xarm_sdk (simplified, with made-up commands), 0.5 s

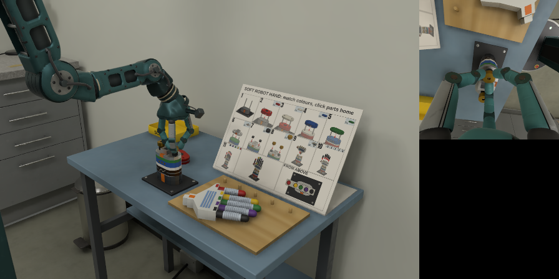R 472 -96 133, 0 0 -100, -86 51 0, 17, tips 0 -16 151, 14 8 152, -16 9 151. Base. Camera -373 -760 590, 78 50 -38, 54 -84 -1
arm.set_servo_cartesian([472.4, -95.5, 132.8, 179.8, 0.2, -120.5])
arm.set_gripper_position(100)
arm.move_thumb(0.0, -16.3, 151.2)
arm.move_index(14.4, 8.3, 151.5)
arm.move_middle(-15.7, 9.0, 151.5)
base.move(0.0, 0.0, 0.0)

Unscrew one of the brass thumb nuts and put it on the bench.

arm.set_servo_cartesian([473.2, -95.0, 133.8, 180.4, 0.2, -116.0])
arm.set_gripper_position(140)
arm.move_thumb(0.0, -20.7, 151.6)
arm.move_index(18.0, 10.3, 151.7)
arm.move_middle(-19.1, 11.4, 151.4)
